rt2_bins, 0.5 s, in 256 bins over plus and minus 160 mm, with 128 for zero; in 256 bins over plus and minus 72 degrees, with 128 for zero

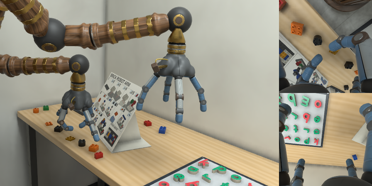R 630 26 269, 0 0 -100, 0 100 0, 195, tips 0 -110 179, 109 0 179, 0 109 179, -109 0 179. L 278 275 82, -6 7 -100, -76 -65 0, 30, tips 0 24 163, 146 0 157, 0 -25 163, -146 0 158. Base. Camera 429 -851 540, 10 96 -25, 99 -9 5

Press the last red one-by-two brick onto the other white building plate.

0 128 128 128 128 128 128 0 128 128 128 128 128 128 128 128 128 128 128 128 160 80 133 122 124 127 213 128 129 128 128 128 128 128 127 128 128 128 128 128 128 128
